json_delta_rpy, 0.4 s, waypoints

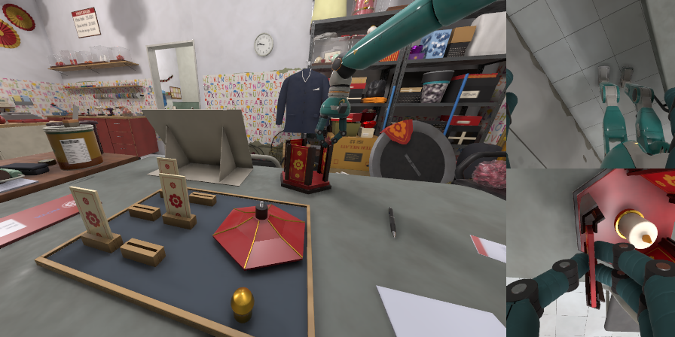R 388 -666 154, 5 2 -100, 79 61 6, 0, tips 0 -8 145, 12 8 146, -12 8 147. L 426 236 332, 0 0 -100, 0 -100 0, 126, tips 0 75 145, 12 -74 147, -12 -74 147. Base. Head -46 20. Camera 168 -67 271, 66 -67 -34, -72 -70 0

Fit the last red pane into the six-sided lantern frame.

{"right": {"position": {"x": 0.6, "y": -2.4, "z": -12.1}, "rotation": {"roll": -0.4, "pitch": -0.4, "yaw": 0.0}, "thumb": {"thumb_x": 0.0, "thumb_y": 15.4, "thumb_z": -7.9}, "index": {"index_x": 0.0, "index_y": -11.7, "index_z": -5.6}, "middle": {"middle_x": 0.0, "middle_y": -12.2, "middle_z": -5.1}}, "left": {"position": {"x": 0.5, "y": -0.3, "z": -0.3}}, "base": {"forward": 0.1, "left": -0.1, "turn_left": 0.0}}
